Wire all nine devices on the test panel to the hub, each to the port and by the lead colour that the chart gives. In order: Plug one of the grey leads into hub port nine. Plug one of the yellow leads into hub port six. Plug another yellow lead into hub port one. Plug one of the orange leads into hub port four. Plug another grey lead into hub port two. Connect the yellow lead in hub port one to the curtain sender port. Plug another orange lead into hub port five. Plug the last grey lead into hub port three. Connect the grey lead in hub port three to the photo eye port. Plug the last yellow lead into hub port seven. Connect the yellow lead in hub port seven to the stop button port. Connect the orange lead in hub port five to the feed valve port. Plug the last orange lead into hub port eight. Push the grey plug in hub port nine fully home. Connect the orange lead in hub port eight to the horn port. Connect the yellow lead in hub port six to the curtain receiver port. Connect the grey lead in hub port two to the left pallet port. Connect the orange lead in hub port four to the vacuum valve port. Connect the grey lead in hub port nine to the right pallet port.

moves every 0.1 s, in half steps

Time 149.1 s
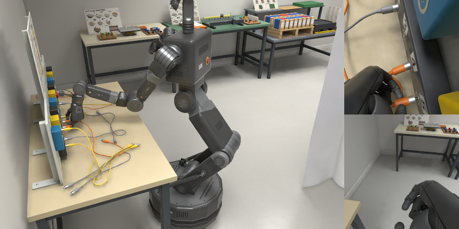C529 R456664771445583487478500597012t517528606i517566608m506544574r490540566l479539560e554654779 L349711611435570530461436566001t515466606i518443609m507455563r490457555l478458551e443687624

hold
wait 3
Lt505482489i504519487
L472498486t505481489
hold
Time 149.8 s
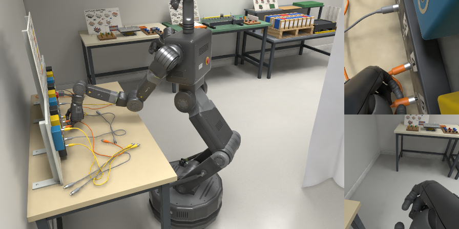C529 R456664771445583487478500597012t517528606i517566608m506544574r490540566l479539560e554655779 L349711611434570529461436566001t515465606i518443609m507455563r490457555l478458551e443687624

hold
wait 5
L474498484
hold
L473498483
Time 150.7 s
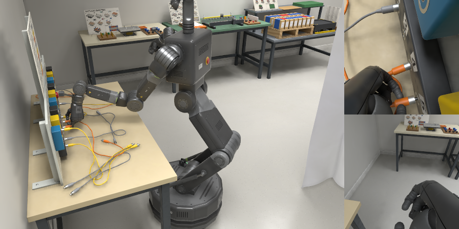C529 R456664771445583487478500597012t517528606i517566608m506544574r490540566l479539560e554655779 L349711611434569529461436566001t515466606i518442609m507455563r490457555l478458551e443687624

hold
hold
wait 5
L474498482
Le492500476
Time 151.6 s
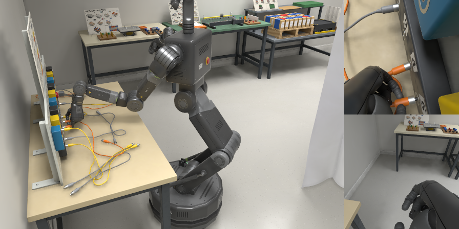C529 R456664771445583487478500597012t517528606i517566608m506544574r490540566l479539560e554655779 L349711611434569529461435566002t515466606i518442609m507455563r490457555l478458551e443687624

hold
hold
hold
hold
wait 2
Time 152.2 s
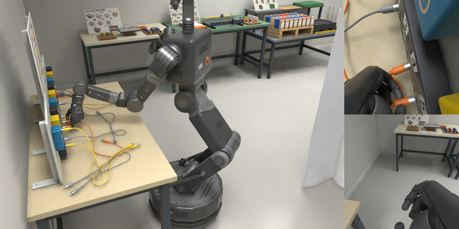C529 R456664771445583487478500597012t517528606i517566608m506544574r490540566l479539560e554655779 L349711611434569529461435566002t515466606i518442609m507455563r490457555l478458551e443687623

L481498484e498502477
L489498488e503506473
L496498491e507510472
L502498496e511512477
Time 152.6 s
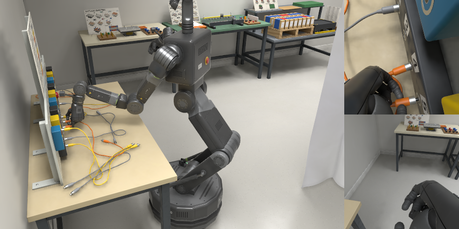C529 R455664771446583487478500597012t517528606i517566608m506544574r490540566l479539560e554654779 L350711611434569530462435566002t515466607i518443609m507455563r490457555l478458551e444688620

L509498499e512512479
L513496501e513510481
L511496502t503482489i504518488e511508482
L508498501e507506482
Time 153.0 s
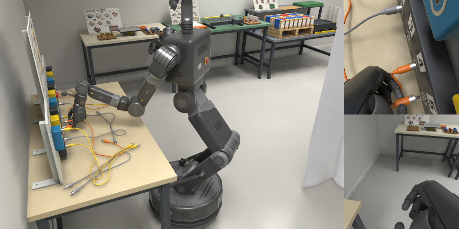C529 R455664771446583487477500597012t517528606i517566608m506544574r490540566l479539560e555654779 L352711611434569531464435567001t516466607i518443609m507455563r490457555l478458551e447690617

Le503504488
L501500502500502500500t503484491i504517489
Lt502489494i502513493
Lt502492496i502510495
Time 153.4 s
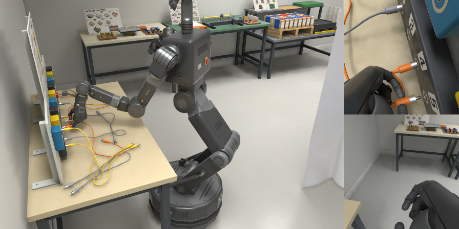C529 R455664771446583487478500597012t517528606i517566608m506544574r490540566l479539560e555654779 L353711612435569532464436568002t516466607i524443609m507455563r490457555l478458551e448691616

hold
Lt503489494i497510494
Lt503487493i501513492
Lt502490495i501510494
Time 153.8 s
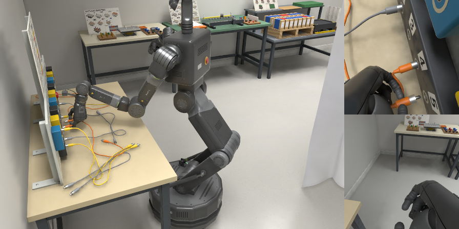C529 R455664771446583487478500597012t517528606i517566608m506544574r490540566l479539560e555654779 L353711612435569531465436568002t517466607i520443609m507455563r490457555l478458551e448691616

hold
hold
hold
hold
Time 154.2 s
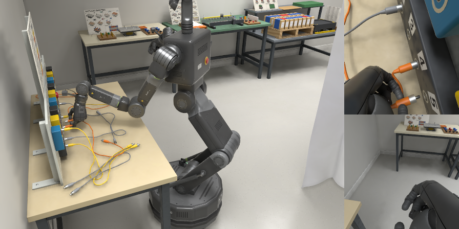C529 R455664771446583487478500597012t517528606i517566608m506544574r490540566l479539560e555654779 L353711612435569532465436568002t517466607i519443609m507455563r490457555l478458551e448691616

hold
hold
hold
hold
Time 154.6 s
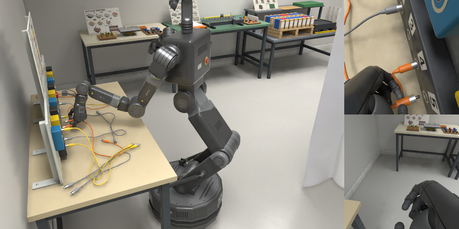C529 R455664771446583487478500597012t517528606i517566608m506544574r490540566l479539560e555654779 L353711612435569532465436568002t517466607i519443609m507455563r490457555l478458551e448691616

hold
hold
hold
hold
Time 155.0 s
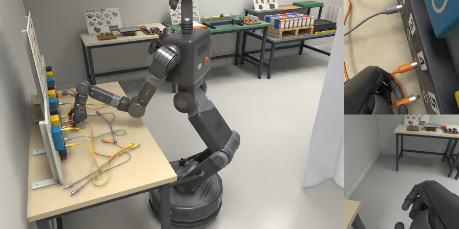C529 R455664771446583487478500597012t517528606i517566608m506544574r490540566l479539560e555654779 L353711612435569532465436568002t517466607i519443609m507455563r490457555l478458551e448691616

hold
hold
hold
hold
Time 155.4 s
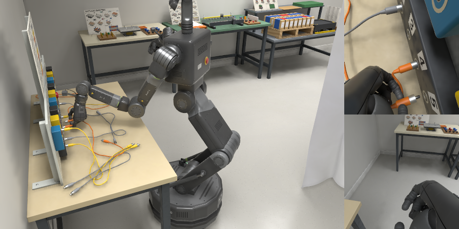C529 R455664771446583487478500597012t517528606i517566608m506544574r490540566l479539560e555654779 L353711612435569532465436568002t517466607i519443609m507455563r490457555l478458551e448691616

hold
hold
hold
hold
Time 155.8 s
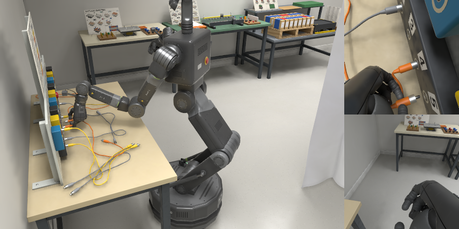C529 R455664771446583487478500597012t517528606i517566608m506544574r490540566l479539560e555654779 L353711612435569532465436568002t517466607i519443609m507455563r490457555l478458551e448691616

hold
hold
hold
hold
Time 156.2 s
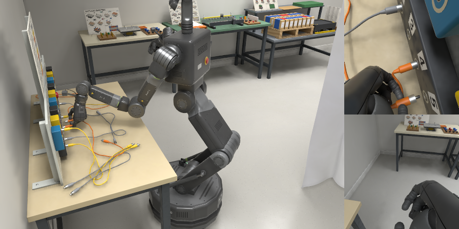C529 R455664771446583487478500597012t517528606i517566608m506544574r490540566l479539560e555654779 L353711612435569532465436568002t517466607i519443609m507455563r490457555l478458551e448691616

hold
hold
hold
hold
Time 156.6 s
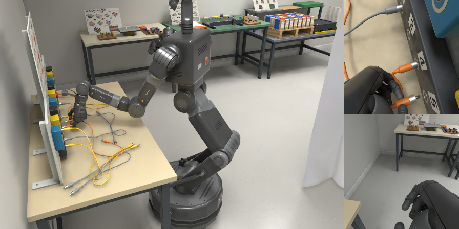C529 R455664771446583487478500597012t517528606i517566608m506544574r490540566l479539560e555654779 L353711612435569532465436568002t517466607i519443609m507455563r490457555l478458551e448691616

hold
hold
hold
hold
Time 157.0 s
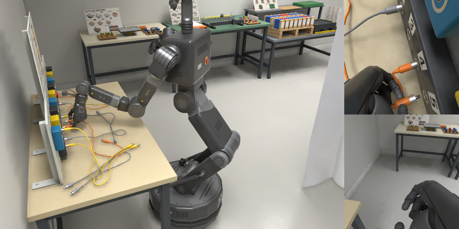C529 R455664771446583487478500597012t517528606i517566608m506544574r490540566l479539560e555654779 L353711612435569532465436568002t517466607i519443609m507455563r490457555l478458551e448691616

hold
hold
L520494503
L536488508496502498500
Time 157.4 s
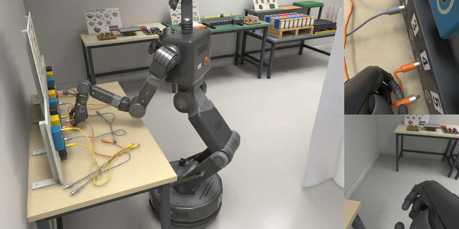C529 R455664771446583487478500597012t517528606i517566608m506544574r490540566l479539560e555654779 L355710612435569532465436568002t517466607i519443609m507455563r490457555l478458551e449692616

L536486508480510493500
L525486504466518488500t502489494i502511493
L519486499457524485500t502490495i502510494
L516488498454524484500t501490495
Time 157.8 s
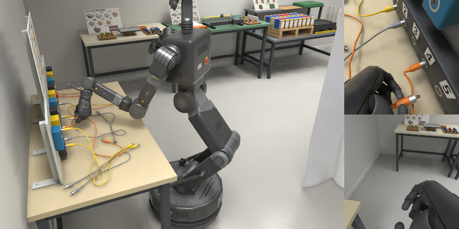C529 R455664771446583487478500597012t517528606i517566608m506544574r490540566l479539560e555654779 L361708613445581521471458586002t517466607i519443609m507455563r490457555l478458551e450692614

L513488498453522487500
L512486496457522489500t502488494i502512493
L514484492461520491500t501490495i501510494e492498469
L515482489468516494500
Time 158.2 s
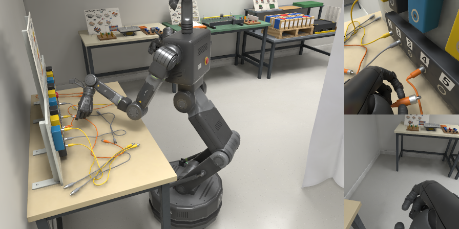C529 R455664771446583487478500597012t517528606i517566608m506544574r490540566l479539560e555654779 L364705611454589502482488598002t517466607i520443609m507455563r490457555l478458551e448692609

L510488493482508496500t502490495
L505496496493504498500
L500500500
L499500498500500500500
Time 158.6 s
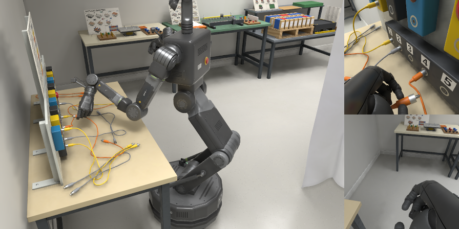C529 R455664771446583487478500597012t517528606i517566608m506544574r490540566l479539560e555654779 L365704611455589499485494599002t517466607i519443609m507455563r490457555l478458551e448692606

B501499501
B505494506
B513484517
B522473529
